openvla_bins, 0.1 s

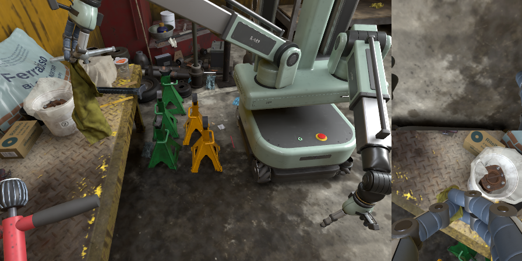R -337 -203 636, -47 78 42, -61 -63 48, 0, tips 0 -5 146, 12 -1 146, -12 5 148. L 533 328 834, 4 73 68, -100 8 -3, 126, tips 0 75 145, 12 -74 147, -12 -74 147. Camera 1024, -4 -73 -68

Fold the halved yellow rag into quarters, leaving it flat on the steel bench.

128 128 128 128 128 128 0 128 128 128 128 128 128 128 128 128 128 128 128 128 128 128 255 128 128 128 128 128 128 128 128 128
